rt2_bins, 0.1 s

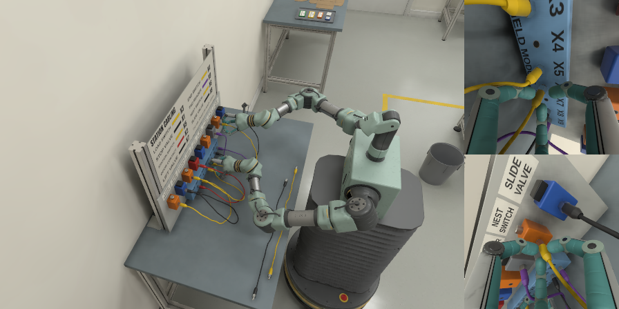R 723 -224 173, 93 0 -36, -36 0 -93, 19, tips 0 -14 132, 17 9 133, -17 9 133. L 721 -36 61, 91 -15 -38, 41 36 84, 25, tips 0 21 133, 17 -10 132, -18 -10 132. Base. Camera 265 911 1299, 23 -62 -75, -95 -31 -3

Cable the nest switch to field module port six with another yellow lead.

0 128 128 126 128 128 128 212 128 132 128 125 127 128 131 127 128 128 127 126 128 127 129 209 128 125 128 126 129 128 130 129 128 128 128 128
